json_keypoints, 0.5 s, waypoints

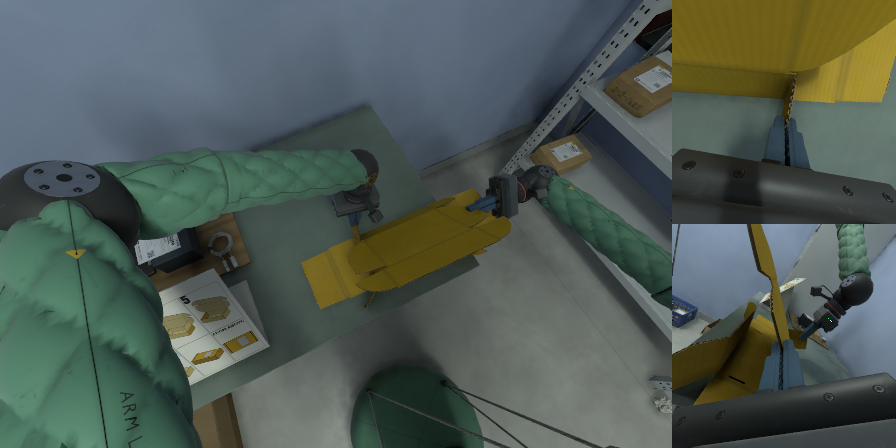R 565 -319 927, 4 100 0, 68 -3 73, 2. L 691 -43 875, -13 9 -99, 16 98 7, 2. Base. Camera 393 127 1655, 37 -14 -92, -43 -90 -3
{"right": {"points": [560.0, -438.5, 927.0, 557.6, -318.3, 919.0, 572.4, -318.9, 934.9]}, "left": {"points": [706.6, -54.0, 993.4, 692.5, -32.1, 875.7, 689.0, -53.9, 874.2]}, "base": [0.0, 0.0, 0.000]}

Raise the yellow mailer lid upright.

{"right": {"points": [560.2, -438.5, 927.3, 558.0, -318.4, 919.4, 572.0, -318.9, 934.5]}, "left": {"points": [705.5, -58.1, 993.2, 691.8, -35.0, 875.8, 688.0, -54.7, 874.1]}, "base": [-0.2, -0.4, 0.000]}
